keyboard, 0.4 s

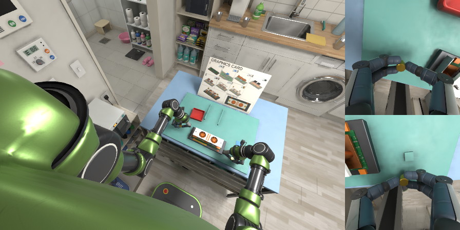R 355 875 231, 0 100 0, 89 0 -46, 8, tips 0 -13 129, 12 11 130, -12 13 131. L 57 875 448, 0 100 0, 97 0 -22, 8, tips 0 13 129, 12 -11 130, -12 -14 131. Base. Camera 917, 0 85 53, 100 0 0

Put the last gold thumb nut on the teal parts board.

R> a1 f17 thumb 0 -5 1 index 0 2 1 middle 0 5 2 L> f15 w1 q1 thumb 0 5 1 index 0 -1 1 middle 0 -6 3
